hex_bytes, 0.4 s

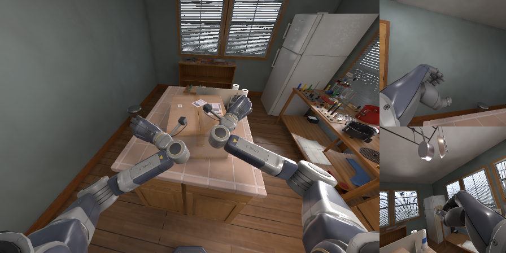R 215 290 519, 20 24 95, 71 -70 3, 0, tips 27 51 120, 17 52 123, 6 45 63, -10 43 56, -22 42 51. L -196 363 437, -37 45 81, 79 62 1, 45, tips 15 -17 125, 21 -77 126, 4 -77 125, -12 -77 122, -27 -79 109. Base. Head 0 41. Camera 1671, 0 66 75, 100 0 0

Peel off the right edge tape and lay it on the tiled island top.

AD891F7107FF862806FFE8008008008008008008008008008008008008008008007FE7FD80480080080089A800800800800800800800800800800800800800800800800800800800800
